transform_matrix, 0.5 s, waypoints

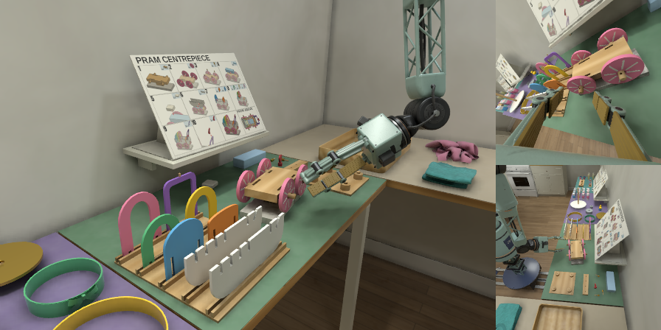R 660 -39 114, 61 58 -54, 8 -72 -69, 79. Base. Camera 302 731 462, 57 -75 -34, -80 -61 0
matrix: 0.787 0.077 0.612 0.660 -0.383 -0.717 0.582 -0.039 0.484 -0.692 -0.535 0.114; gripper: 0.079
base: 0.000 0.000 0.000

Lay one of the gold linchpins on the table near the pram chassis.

matrix: 0.777 -0.160 0.609 0.662 -0.560 -0.617 0.552 -0.068 0.287 -0.770 -0.569 0.127; gripper: 0.052
